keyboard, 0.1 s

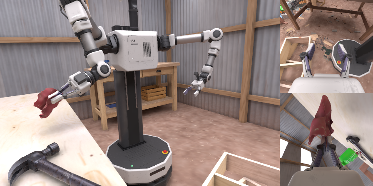R -316 132 582, -67 35 -65, 64 72 -27, 2. L 332 278 1137, -69 43 -59, -65 0 76, 70. Camera 1035, -1 22 98, 100 6 0

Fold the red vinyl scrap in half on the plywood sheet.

R> d1 f4 s1 i3 q1 j3 x2
